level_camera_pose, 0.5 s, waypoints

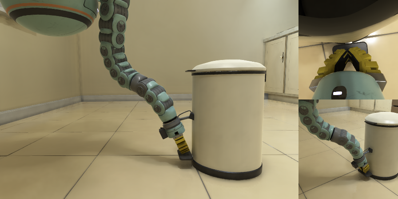R 128 260 740, 42 91 -1, -3 0 -100, 0. Camera 322, 0 10 100, 100 2 0
R532565435542591499497500400000

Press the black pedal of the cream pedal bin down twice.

R532569435542591499497500400000
